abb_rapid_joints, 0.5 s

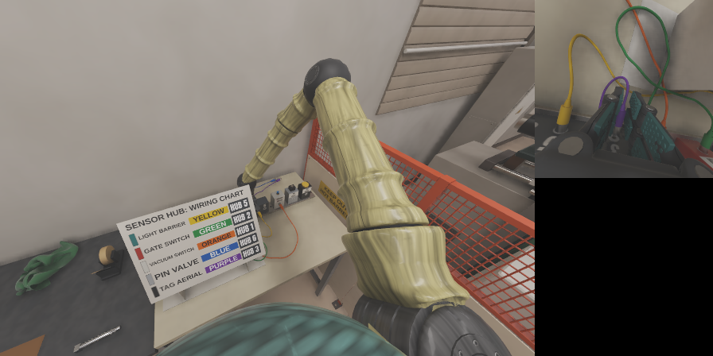R joints 117 20 21 106 -42 -33 34, 654 -171 926, -19 12 -97, 2 99 12, 14. Torso joints 818. Base. Camera 127 -36 1676, 69 -32 -65, -42 -91 0
MoveAbsJ [117.0,20.2,20.7,105.6,-42.0,-32.9,34.3], vmax, fine, tool0;
g_MoveTo 13.6;
Set_torso [818.3];
Set_base [0.0,0.0,0.0];

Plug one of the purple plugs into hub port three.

MoveAbsJ [116.2,20.2,21.4,103.6,-41.4,-34.2,33.3], vmax, fine, tool0;
g_MoveTo 0.4;
